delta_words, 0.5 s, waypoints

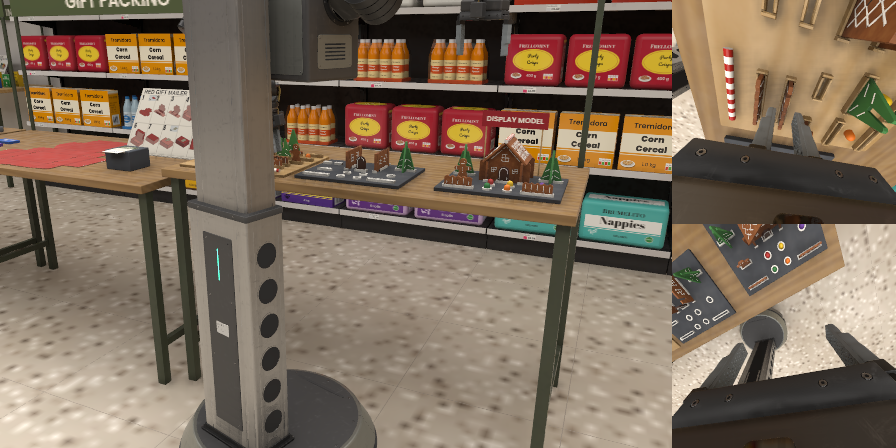R 366 37 1540, 0 100 0, 76 0 -65, 110. L -206 366 1983, 15 99 -7, 43 0 90, 24. Base. Camera 1285, 0 31 95, 100 0 0

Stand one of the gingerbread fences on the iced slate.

L right 5 down 29 near 3 tipaway 0 B500500500
